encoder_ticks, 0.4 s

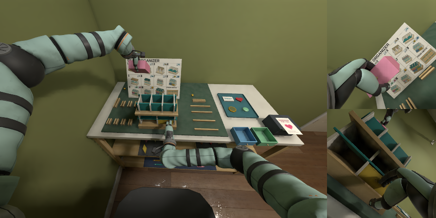R joints 49 20 -87 91 105 109 -105, 489 -9 853, 75 0 -67, 66 -8 74, 42, tips 13 11 104, 18 66 105, 3 66 105. L joints 104 48 -92 67 -119 64 -148, 686 169 1124, 9 1 -100, -100 0 -9, 9, tips 13 -27 103, 17 -49 104, 4 -50 103. Torso joints 286. Base. Camera 118 4 1414, 68 3 -73, 4 -100 0
2602,2273,1060,3086,3240,3285,852,42,13,11,104,18,66,105,3,66,105,3232,2589,1004,2807,700,2773,365,9,13,-27,103,17,-49,104,4,-50,103,286,0,0,2048

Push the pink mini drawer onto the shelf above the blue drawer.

2600,2274,1061,3088,3240,3285,850,45,13,11,104,18,69,105,3,68,105,3232,2589,1004,2807,700,2772,365,0,15,-37,101,17,-45,103,4,-48,102,286,0,0,2048
